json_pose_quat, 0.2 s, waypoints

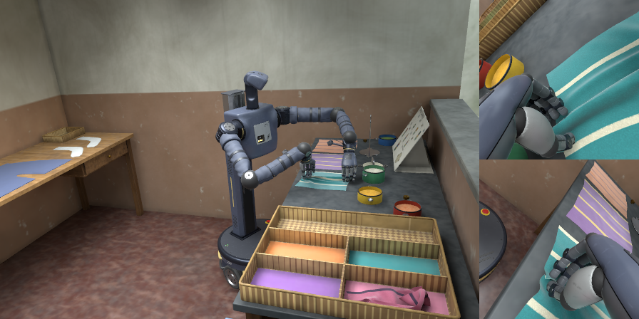R 395 29 794, -1 1 -100, -51 86 1, 0, tips 17 34 123, 21 52 124, 4 46 125, -12 47 122, -28 90 109. L 584 129 795, 1 -1 -100, -51 86 -1, 26, tips 15 -18 125, 21 -59 126, 4 -61 125, -12 -58 122, -28 -90 109. Base. Camera 1634 -1478 1630, -72 61 -34, 67 74 -8
{"right": {"position": [0.395, 0.029, 0.794], "rotation": [0.001, 0.265, -0.964, -0.006], "gripper": 0.000, "thumb": [0.017, 0.034, 0.123], "index": [0.021, 0.052, 0.124], "middle": [0.004, 0.046, 0.125], "ring": [-0.012, 0.047, 0.122], "little": [-0.028, 0.090, 0.109]}, "left": {"position": [0.584, 0.129, 0.795], "rotation": [0.001, -0.265, 0.964, -0.006], "gripper": 0.026, "thumb": [0.015, -0.018, 0.125], "index": [0.021, -0.059, 0.126], "middle": [0.004, -0.061, 0.125], "ring": [-0.012, -0.058, 0.122], "little": [-0.028, -0.090, 0.109]}, "base": [0.000, 0.000, 0.000]}

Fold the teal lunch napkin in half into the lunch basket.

{"right": {"position": [0.396, 0.029, 0.791], "rotation": [0.002, 0.264, -0.964, -0.006], "thumb": [0.016, 0.039, 0.122], "index": [0.021, 0.050, 0.123], "middle": [0.004, 0.044, 0.124], "little": [-0.028, 0.091, 0.109]}, "left": {"position": [0.585, 0.129, 0.794], "rotation": [0.001, -0.265, 0.964, -0.007], "gripper": 0.021, "thumb": [0.015, -0.019, 0.125], "index": [0.021, -0.053, 0.126], "middle": [0.004, -0.056, 0.125], "ring": [-0.012, -0.052, 0.122]}}
